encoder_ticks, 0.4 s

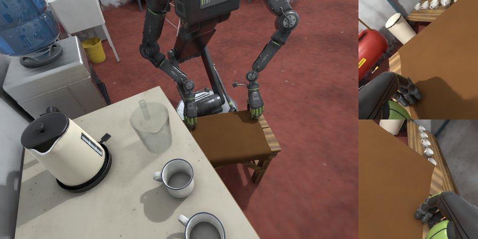R joints -22 20 -32 85 -42 -47 92, 236 -224 496, 1 0 -100, 88 -47 0, 48, tips 15 15 124, 21 78 126, 4 78 125, -12 79 122, -27 81 109. L joints 43 21 -123 71 -17 -40 117, 355 100 496, 1 0 -100, -94 33 -1, 48, tips 14 -15 125, 21 -78 125, 4 -78 125, -12 -79 122, -28 -81 109. Torso joints 397. Camera 898 -523 1375, -62 20 -76, 43 90 -12
1797,2274,1687,3018,1574,1513,3096,48,15,15,124,21,78,126,4,78,125,-12,79,122,-27,81,109,2539,2290,649,2856,1855,1587,3376,48,14,-15,125,21,-78,125,4,-78,125,-12,-79,122,-28,-81,109,397

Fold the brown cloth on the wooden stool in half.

1803,2276,1685,3012,1584,1520,3089,49,15,15,124,21,78,125,4,79,125,-12,79,122,-27,81,109,2537,2286,651,2847,1853,1592,3378,48,15,-15,125,21,-79,126,4,-79,126,-12,-79,122,-27,-82,109,397
